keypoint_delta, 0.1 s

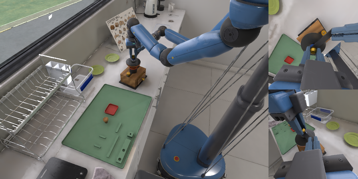R 37 663 1056, -79 41 -47, -51 0 86, 7. L -2 663 978, 1 100 0, 99 -1 16, 23. Base. Camera 1737, 1 71 70, 100 -1 0

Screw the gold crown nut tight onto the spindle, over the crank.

R499501500496499505503499493 L502502502475501486520500512
